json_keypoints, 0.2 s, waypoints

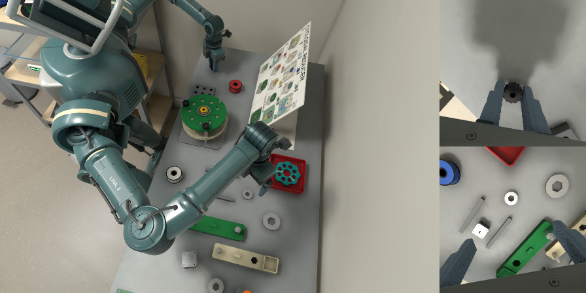R 462 -319 181, 0 0 -100, 54 -84 0, 106. L 405 294 28, 0 0 -100, 43 -90 0, 24. Base. Camera 330 -622 883, 7 50 -86, 100 -8 3
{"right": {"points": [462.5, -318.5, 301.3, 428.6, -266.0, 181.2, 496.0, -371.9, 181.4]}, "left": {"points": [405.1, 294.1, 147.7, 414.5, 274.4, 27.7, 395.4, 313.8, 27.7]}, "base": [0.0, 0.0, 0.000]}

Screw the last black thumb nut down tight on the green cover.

{"right": {"points": [461.7, -319.4, 301.1, 428.2, -266.2, 181.1, 495.7, -372.0, 181.0]}, "left": {"points": [405.5, 294.2, 171.3, 414.9, 278.8, 51.3, 394.7, 309.7, 51.4]}, "base": [0.2, 0.5, 0.000]}
